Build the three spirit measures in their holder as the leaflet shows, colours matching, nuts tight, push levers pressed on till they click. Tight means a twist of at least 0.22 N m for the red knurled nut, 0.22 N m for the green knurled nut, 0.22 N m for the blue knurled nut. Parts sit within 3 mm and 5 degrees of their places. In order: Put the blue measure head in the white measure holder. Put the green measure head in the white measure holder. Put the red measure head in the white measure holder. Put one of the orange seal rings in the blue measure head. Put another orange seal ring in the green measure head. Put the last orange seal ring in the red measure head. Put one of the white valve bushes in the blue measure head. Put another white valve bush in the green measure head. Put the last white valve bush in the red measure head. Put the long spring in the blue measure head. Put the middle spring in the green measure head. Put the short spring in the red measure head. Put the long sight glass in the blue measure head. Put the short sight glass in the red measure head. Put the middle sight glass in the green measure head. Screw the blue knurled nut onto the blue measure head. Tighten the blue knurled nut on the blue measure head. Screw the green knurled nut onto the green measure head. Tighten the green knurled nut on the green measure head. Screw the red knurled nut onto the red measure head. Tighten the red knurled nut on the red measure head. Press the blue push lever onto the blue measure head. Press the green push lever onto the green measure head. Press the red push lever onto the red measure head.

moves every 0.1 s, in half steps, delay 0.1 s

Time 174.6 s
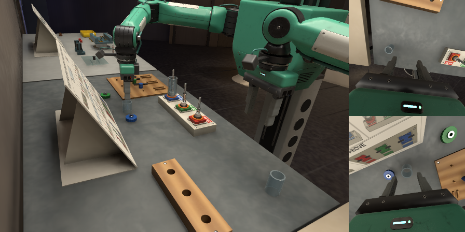C529 R459599465500600500477500597057e471530557 L555571382500600500453500588057e634532336

R501528502499500498500
R500538500
R502540499
R503538501
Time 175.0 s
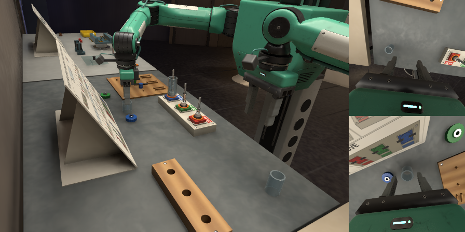C529 R459605465501600500477500597057e471533556 L555571382500600500453500588057e634532336

R501530502
R499516503
hold
hold
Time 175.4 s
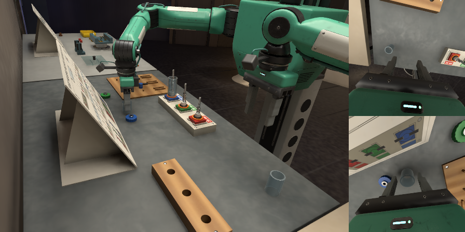C529 R459611465501600500477500597057e470536556 L555571382500600500453500588057e634532336

R501496502500500500487
hold
R501498502
hold
R502500503500500500460
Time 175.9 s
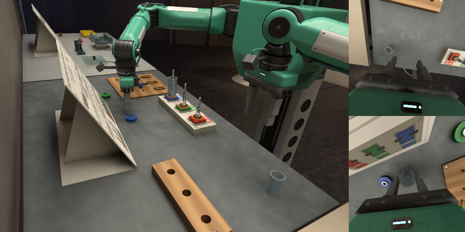C529 R459610465501600500477500597044e470536556 L555571382500600500453500588057e634532336

R502498503500500500460
R501500502500500500490
R501500502500500500490
R501500502500500500490
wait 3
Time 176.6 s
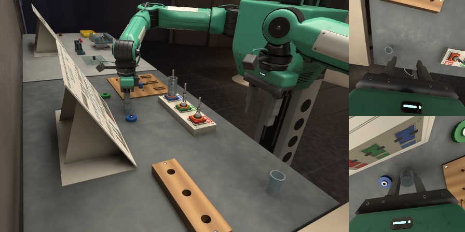C529 R459610465501600500477500597037e470536555 L555571382500600500453500588057e634532336

hold
R503482501e497488499
R507460500e500478500
R522430494e501466497
R545412485e501458490
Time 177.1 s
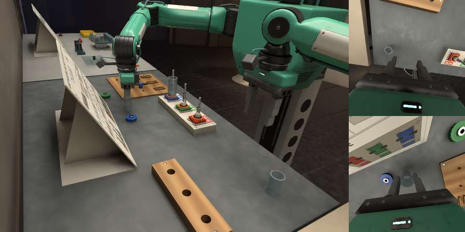C529 R460605465501600500477500597037e471534556 L555571382500600500453500588057e634532336

R574420472
R596432462
R607448460
R609448461
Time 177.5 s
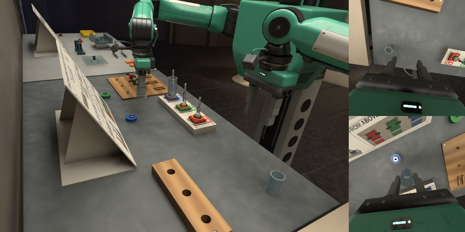C529 R476589458500600500477500597037e471526552 L555571382500600500453500588057e634532336

R610448462
R609448464
R610450462e510464431
R609454464500500500500e514460429
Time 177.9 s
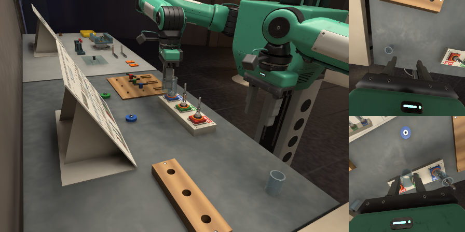C529 R500579450500600500477500597037e472519540 L555571382500600500453500588057e634532336

R605456466
R596462469
R576490476
R554518484
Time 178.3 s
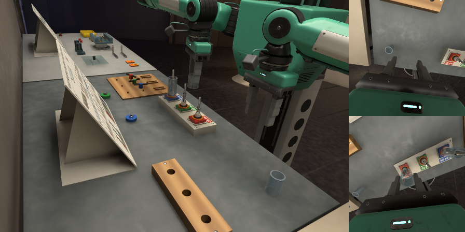C529 R521570442500600501477499597037e475511525 L555571382500600500453500588057e634532336

R529534494
R508530502
R500518504
hold
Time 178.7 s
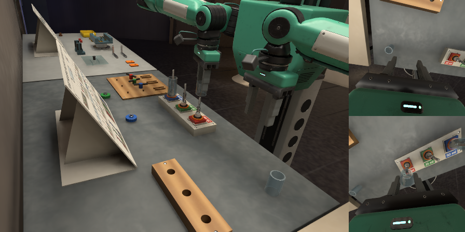C529 R526577441500600501477500597037e476514519 L555571382500600500453500588057e634532336

hold
hold
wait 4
R502518503
R500542504
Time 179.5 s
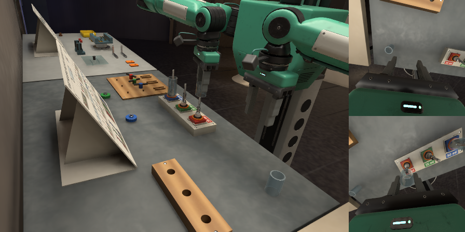C529 R526577441500600500477500597037e476514519 L555571382500600500453500588057e634532336

R499566503
R501576502
R501564502e498532492
R499544503
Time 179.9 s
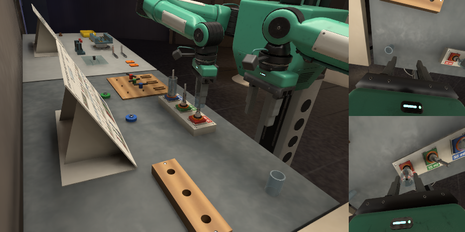C529 R526590441500600501477499597037e475521517 L555571382500600500453500588057e634532336

R499522503
R499512503
R501506502
R501504502
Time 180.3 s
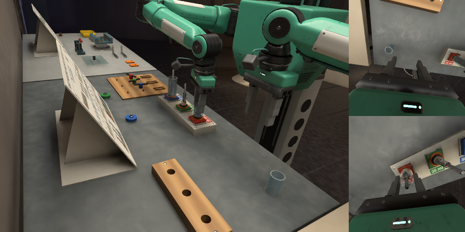C529 R526597441500600500477500597037e475525517 L555571382500600500453500588057e634532336

R501502502
R499502503
R499502503
R501502502
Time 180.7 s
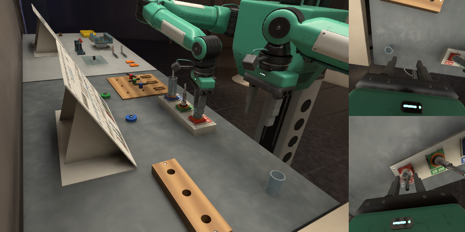C529 R526598441500600500477500597037e475525517 L555571382500600500453500588057e634532336

R501502502
hold
hold
R500498504500500500514
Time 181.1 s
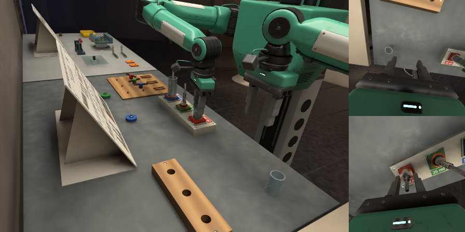C529 R526598441500600500477500597037e475526517 L555571382500600500453500588057e634532336

R500498504500500500512
hold
R501498502
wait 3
R501482502 L509512495500504500500
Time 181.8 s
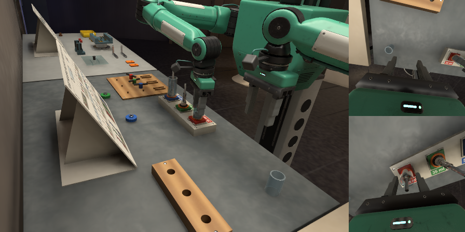C529 R526598441500600501477500597049e475525517 L555571382500600500453500588057e634532336

R501458502 L519530482500510500500
R501428502 L537556464500520500500
R500406504 L550576452500530500500
R495392508 L555580448498530501500
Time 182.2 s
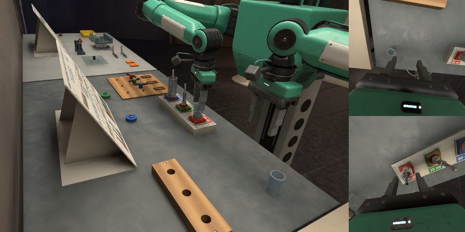C529 R525590441500600500477500597049e475521518 L559578378500600501460499592057e642535337

R481388511500500500512e505442527 L550572452498526501500
R450412522e498458548 L537554464
R422446533e489484564 L522532478
R400482539500500500500e485510572 L509512492
